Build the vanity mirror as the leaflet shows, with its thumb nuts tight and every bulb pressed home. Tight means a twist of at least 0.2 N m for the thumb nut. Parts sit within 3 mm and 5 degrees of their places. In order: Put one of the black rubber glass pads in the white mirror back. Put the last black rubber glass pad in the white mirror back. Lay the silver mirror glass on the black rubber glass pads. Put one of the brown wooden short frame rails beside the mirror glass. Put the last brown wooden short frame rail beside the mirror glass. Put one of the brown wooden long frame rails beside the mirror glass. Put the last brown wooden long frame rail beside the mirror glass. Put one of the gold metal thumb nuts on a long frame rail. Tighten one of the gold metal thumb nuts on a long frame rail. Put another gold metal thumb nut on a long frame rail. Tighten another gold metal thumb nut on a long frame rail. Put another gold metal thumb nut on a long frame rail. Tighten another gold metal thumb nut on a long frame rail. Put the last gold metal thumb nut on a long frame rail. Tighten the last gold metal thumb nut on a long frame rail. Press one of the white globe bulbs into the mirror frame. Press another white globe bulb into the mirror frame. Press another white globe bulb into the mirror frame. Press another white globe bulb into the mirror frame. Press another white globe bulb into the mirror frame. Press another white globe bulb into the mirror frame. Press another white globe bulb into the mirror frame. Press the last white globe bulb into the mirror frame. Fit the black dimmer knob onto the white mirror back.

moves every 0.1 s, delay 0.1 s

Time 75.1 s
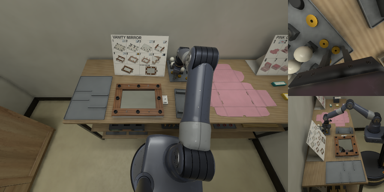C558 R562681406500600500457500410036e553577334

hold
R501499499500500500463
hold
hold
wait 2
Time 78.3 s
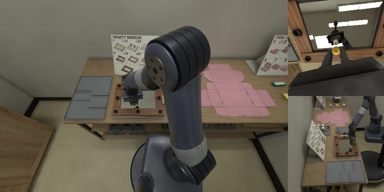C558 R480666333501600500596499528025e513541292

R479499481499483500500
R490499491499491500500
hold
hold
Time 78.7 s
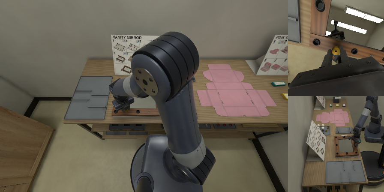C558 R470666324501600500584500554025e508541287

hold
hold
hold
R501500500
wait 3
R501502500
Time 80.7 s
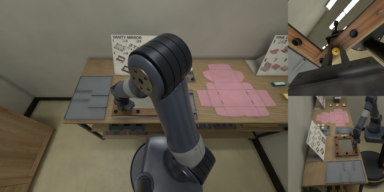C558 R471671324500600500583500445025e506543290

R500499501500559501500
R500499501500559500500
R500499501500559500500
R500499501500560501500
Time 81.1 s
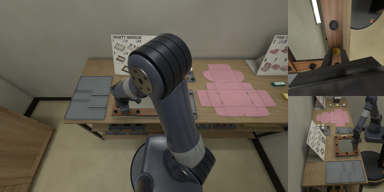C558 R471671324500600500509500400025e506543290

R500499501500558501500
R500499501500559501500
R500499501500558500500
R500499501500560500500
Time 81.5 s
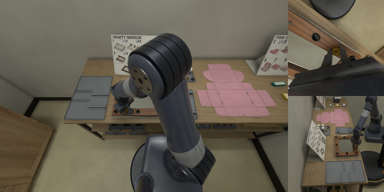C558 R471671324500600500428500431025e506543290

R500499501501559501500
R500499501501558501500
R500499501500559501500
R500499501500559501500
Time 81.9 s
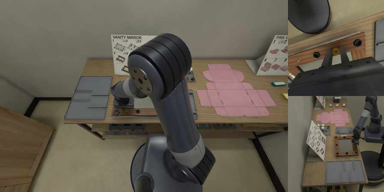C558 R471671324500600500401500513025e506543290

R500499501500559500500
R500499501501559500500
R500499501501559501500
R500499501500559501500
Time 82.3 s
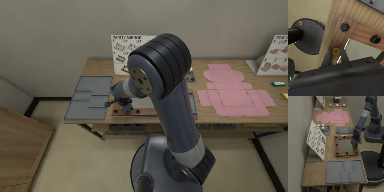C558 R471671324500600500449500586025e506543290

R500499501500558501500
R500499501501558500500
R500499501501556500500
R500498501500535501500
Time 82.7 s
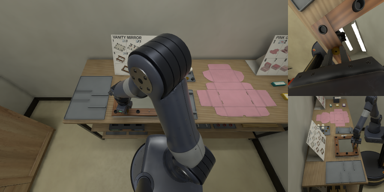C558 R471671324500600500534500594025e506543290

hold
hold
R500498501501500500500
hold
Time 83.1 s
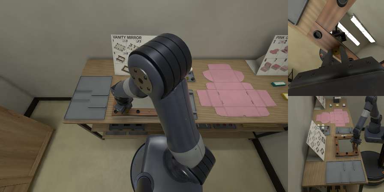C558 R471671324500600500552500585025e506543290

hold
R500499500500474501515
R500499500500449500510
R501499500501441500500
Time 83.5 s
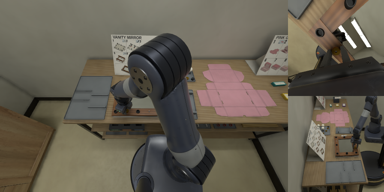C558 R470671324500600500528500596035e506543290

R501500500500442500500
R501500500500441500500
R501500500500441500500
R501499499500441500500
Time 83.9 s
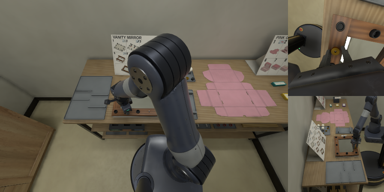C558 R470671324500600500443500582035e506543290

R501500499500442500500
R501500500500441500500
R500500500500440500500
R500499500500441500500
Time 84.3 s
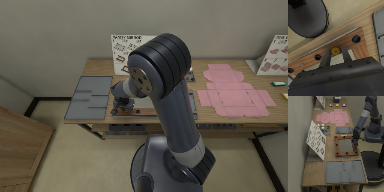C558 R470671325500600500400500506035e506543290

R501499500501442500500
R501499500501441500500
R501499499500441500500
R501500499500441500500
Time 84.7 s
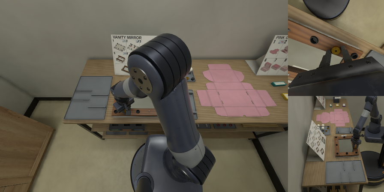C558 R470671325500600501433500426035e506543290

R501500500500442500500
R501499500500442500500
R501499500500442500500
R501500499501441500500
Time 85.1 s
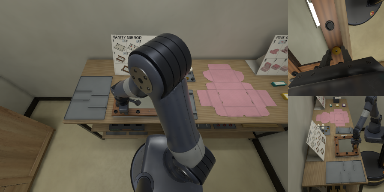C558 R470671325499600500515500401035e506543290

R501500499501441500500
R501499499501441500500
R501499500500440500500
R501500500500441500500
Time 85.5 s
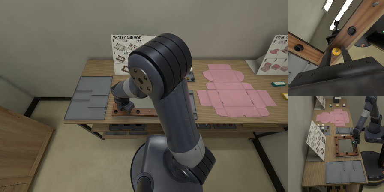C558 R470671324499600500592500461035e506543290

R501500500501442500500
R501499499501441500500
R501499499500445500500
R501500499500466500500
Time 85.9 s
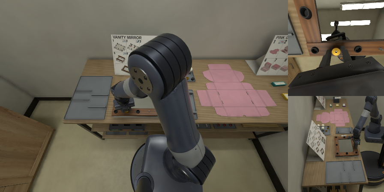C558 R471671324500600500593500536035e506543290

R501500500500492500482
R501499500500523500500
R500499500500547500500
R500499500500557500500
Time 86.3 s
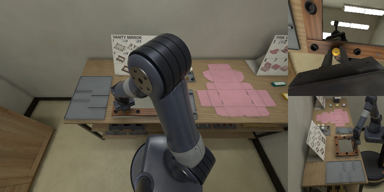C558 R471671324500600500595500531025e506543290

R500499500500559500500
R500499500500560500500
R500499500500560501490
R500500500500559501500
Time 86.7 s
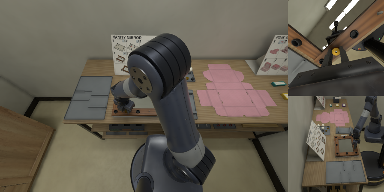C558 R471671324500600500583500445025e506543290

R500500500500558500500
R499500501500559501500
R499500501500559501500
R499500501500559501500
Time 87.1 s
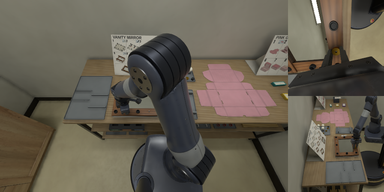C558 R471671324500600500509500400025e506543290

R499500501500558501500
R499500502500559501500
R499500502500559501500
R499500502500560501500
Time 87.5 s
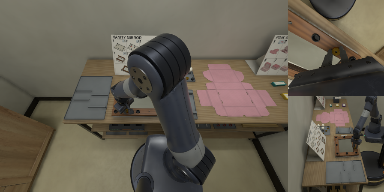C558 R471671324500600500428500431025e506543290

R499500502501558501500
R499499503501559500500
R499499503500558501500
R500499503501558501500
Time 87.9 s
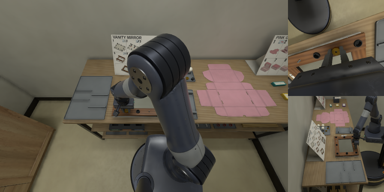C558 R471671324500600499401500513025e506544290

R500500503501559500500
R500500503501559500500
R500500502501559500500
R501500502501559500500
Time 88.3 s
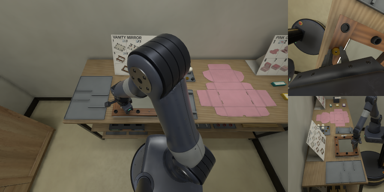C558 R470671324500600499448500586025e506544290

R501500502501559500500
R501500502501559500500
R501500502501555500500
R501500501501534500500
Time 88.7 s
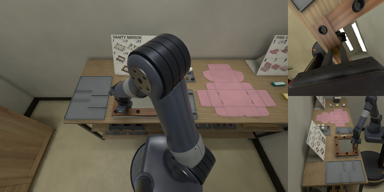C558 R470671324500600500543500590025e506544290

R501500501501512500500
hold
hold
R501500501501475500514
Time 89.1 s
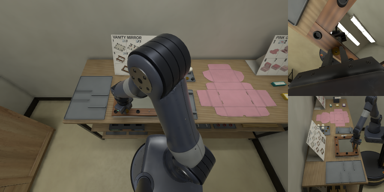C558 R470671324500600500552500585025e506544290

R501499501501450500510
R501500500501441500500
R501500499500440500500
R501500499500441500500
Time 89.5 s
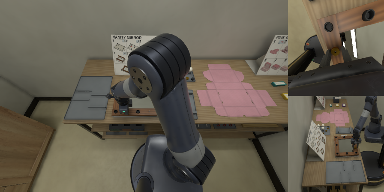C558 R470671324500600500485499599035e506543290

R501499500500441500500
R501499500501441500500
R501499500501442500500
R501499499500442500500
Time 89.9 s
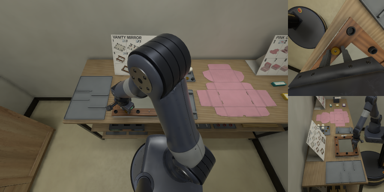C558 R471671325499600501413499549035e506543290

R500499500500442500500
R500499500500441500500
R501500500500441499500
R501500500501442500500
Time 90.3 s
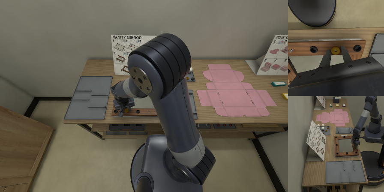C558 R470671325499600500407500462035e506543290

R501500500500442500500
R501499499500441500500
R501499499500441500500
R501499499501441500500
